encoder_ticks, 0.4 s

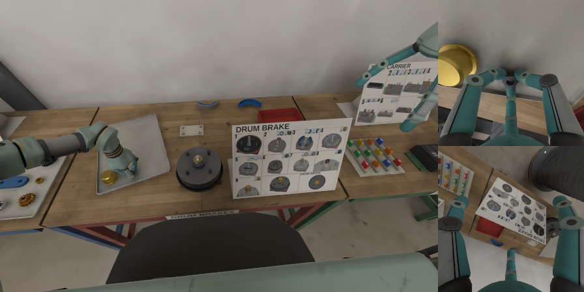R joints -10 122 25 109 -92 110 84, 363 -405 458, 0 0 -100, 0 100 0, 142, tips 0 -82 147, 71 41 147, -71 41 147. L joints 73 48 -105 83 -120 73 -11, 504 334 20, 0 0 -100, 87 -50 0, 18, tips 0 15 146, 14 -9 146, -17 -9 146. Torso joints 494. Base. Head -5 52. Camera 101 -7 682, 61 -5 -79, -9 -100 0
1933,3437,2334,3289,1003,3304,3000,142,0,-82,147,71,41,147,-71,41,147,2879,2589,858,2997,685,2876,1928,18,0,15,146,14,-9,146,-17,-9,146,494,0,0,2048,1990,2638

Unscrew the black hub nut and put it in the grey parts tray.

1931,3438,2334,3287,1003,3303,3000,142,0,-82,147,71,41,147,-71,41,147,2875,2586,858,2991,686,2873,1926,3,0,1,139,-6,0,134,5,0,134,494,0,0,2048,1990,2638
